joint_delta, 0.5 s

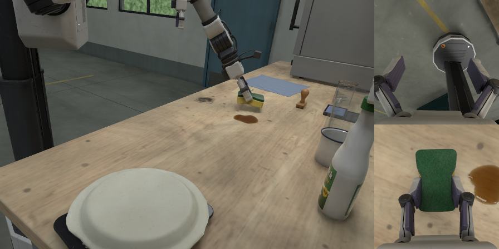R joints 114 -1 78 -73 -13 92, 757 -282 54, 53 -21 -82, -36 -93 0, 45. L joints 146 0 98 0 -48 0, 564 248 229, 0 0 -100, 0 -100 0, 96. Torso joints 730. Camera 347 -1163 346, 19 89 -42, 98 -17 8

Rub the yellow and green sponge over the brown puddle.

R518508557397446689498 L500500500500500500500
